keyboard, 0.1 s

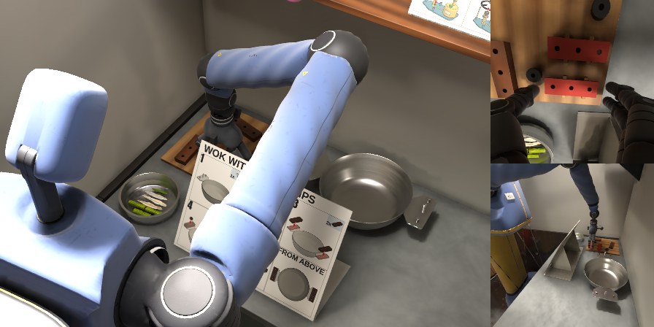R -79 1494 1389, 0 100 0, 84 0 -55, 119, tips 0 -71 177, 15 70 178, -15 70 178. Base. Camera 1549, -1 73 68, 100 1 0

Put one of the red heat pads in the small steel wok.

> a1 f1
